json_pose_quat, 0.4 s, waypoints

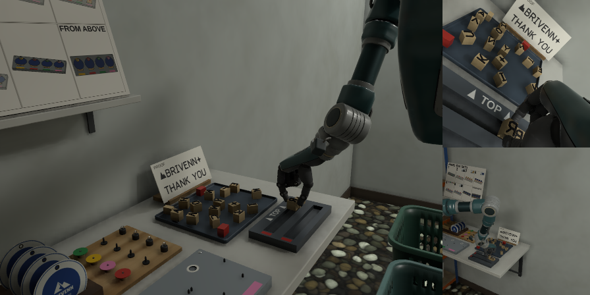R 336 -369 46, 2 -3 -100, 99 -11 2, 10, tips 15 30 124, 16 64 125, 7 45 63, -10 43 56, -22 42 51. Base. Camera 87 390 412, 49 -83 -29, -87 -50 -3
{"arm": {"position": [0.336, -0.369, 0.046], "rotation": [0.016, 0.747, 0.665, -0.003], "gripper": 0.010, "thumb": [0.015, 0.030, 0.124], "index": [0.016, 0.064, 0.125], "middle": [0.007, 0.045, 0.063], "ring": [-0.010, 0.043, 0.056], "little": [-0.022, 0.042, 0.051]}, "base": [0.000, 0.000, 0.000]}

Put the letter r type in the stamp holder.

{"arm": {"position": [0.337, -0.371, 0.043], "rotation": [0.005, 0.744, 0.668, -0.007], "gripper": 0.000, "thumb": [0.016, 0.039, 0.122], "index": [0.017, 0.055, 0.123]}}
